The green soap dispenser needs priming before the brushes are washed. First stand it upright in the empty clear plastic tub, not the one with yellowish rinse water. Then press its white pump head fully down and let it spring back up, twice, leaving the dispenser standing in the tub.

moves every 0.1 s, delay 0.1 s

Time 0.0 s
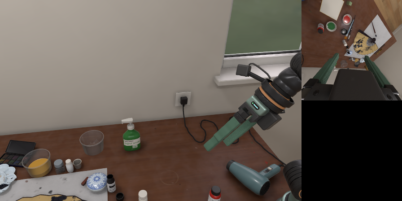C533 R540596355446584507431460440080

hold
R497503505498505501500
R493507513496512503500
R490511521493520505500
R487514528490526506500
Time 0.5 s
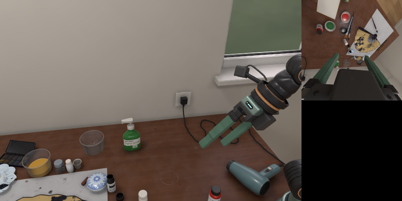C533 R538598359444583510425455451080

R485517532489528508500
R483518535488529509500
R483519537488530510500
R483519537488529511500
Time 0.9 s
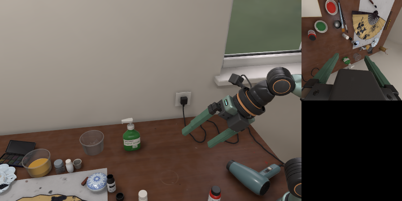C533 R531605372441578520420441495080

R483520538487529512500
R482520539487529513500
R482522540486528514500
R482522539486527515500
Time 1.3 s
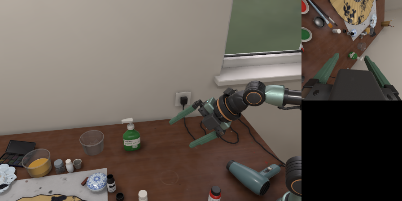C533 R522614388438572531440431540080

R481523540486526516500
R481524540486526517500
R481525540485525518500
R480526539485524518500
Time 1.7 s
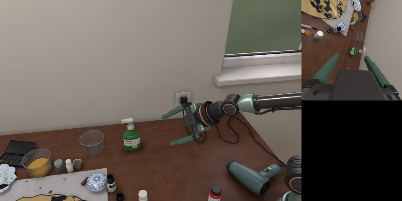C533 R513625405436565541479434572080

R479527539485523519500
R479528539485523520500
R479529539484522521500
R478530538484521522500
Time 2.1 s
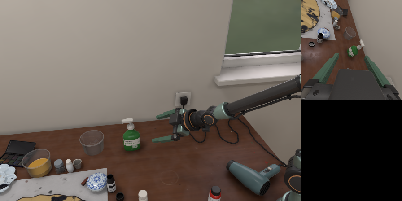C533 R504637422434557549524454585080

R478530537484519522500
R480529535485518521500
R483526529487514518500
R487521522490511514500
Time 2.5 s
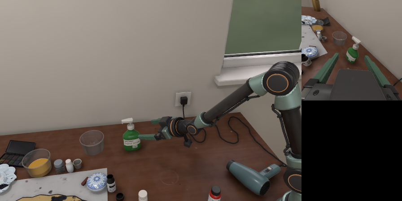C533 R495649438433548556558487581080

R491513514493507509500
R496505506
R499501501500500501500
R500500500
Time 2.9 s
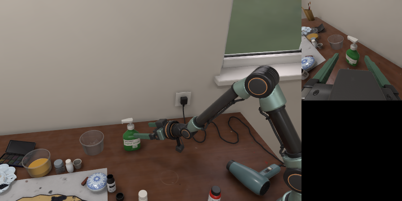C533 R491654443432545558565500576080

R500500500500500500500
R496502505501500501500
R489506513502501503500
R482510520503501504500
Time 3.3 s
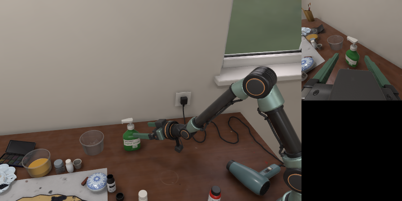C533 R490655445432543559565500576080

R478512524504501504500
R478512523504500504500
R480510519503500503500
R484507515502500502500
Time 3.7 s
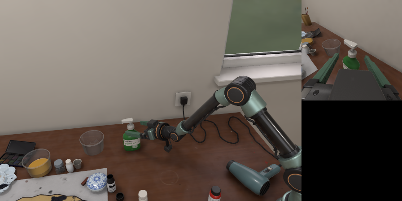C533 R481660454430536561566500575080

R489505510502500502500
R494502505
R498501502
hold
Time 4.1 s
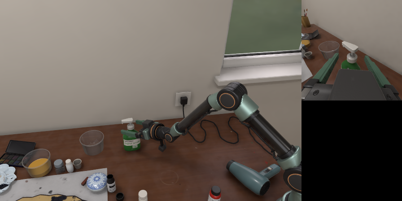C533 R476661458429533562566500575080

R500500500500500500460
R500500500500500500460
R500500500500500500460
R500500500500500500460
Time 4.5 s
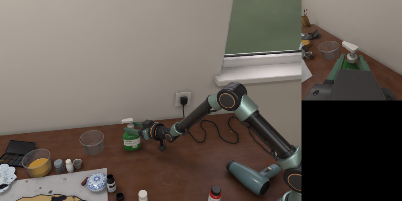C533 R476661458429533562566500575032

hold
hold
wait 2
R499487500
R499473500
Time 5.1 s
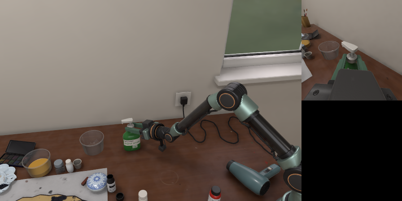C533 R476661458429533562566500575030

R498460501
R495455501
R482456500500498501500
R468465499500496501500
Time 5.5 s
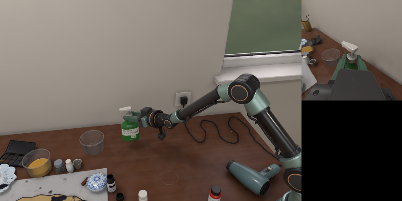C533 R475644458429534561565500576030

R458481498501495500500
R451495498501495500500
R449503497500495501500
R449505497500495501500
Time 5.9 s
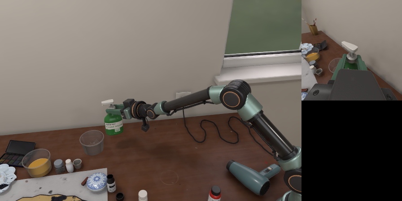C533 R455637458425534556560500580030

R453505497501496500500
R457504497501496500500
R466503498500497501500
R475502498500498501500
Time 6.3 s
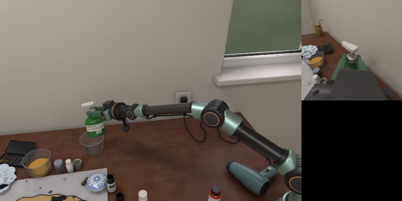C533 R435639457421534551555500584030

R488501499
hold
R499500500
hold
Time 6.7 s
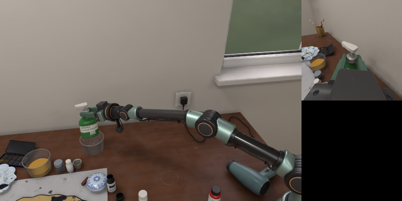C533 R431639457420533550553500584030

R500500500
R501500500
R505507499
R508516499
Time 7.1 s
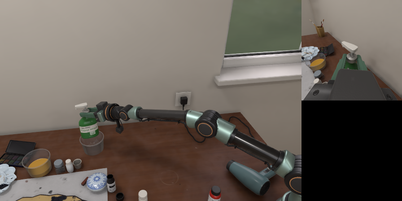C533 R431640456420533550553500584030

R506525500
R502530500
R501529500
R501525500
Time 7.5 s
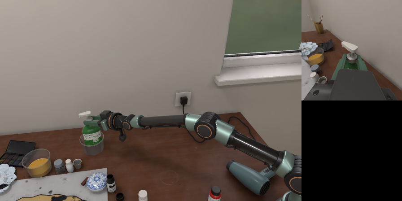C533 R433652456420533551554500584030

R500520500
R500514500
R500508500500500500500
R500506500500500500526
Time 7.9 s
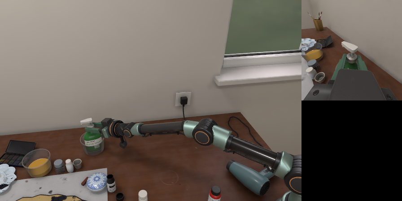C533 R433660456420533551554500584030

hold
hold
R501503499
hold
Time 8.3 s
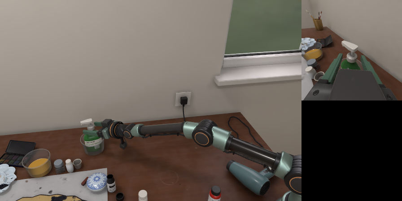C533 R433660456420533551554500584056

hold
hold
R508497495499500499500
R516492490
R520485488499500498500
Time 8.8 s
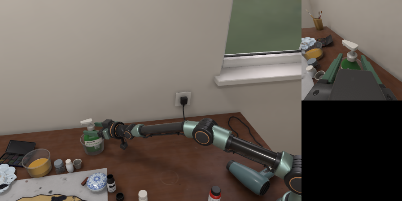C533 R434660455421534551554500584056

R518481489499500497500
R509474494499500497500
R499471500498500498460
R489475506498500497460
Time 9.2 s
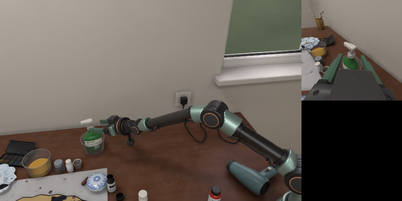C533 R441652451422537550554500584056

R483483510498500497460
R483492510498500497480
R486499508
R492501505
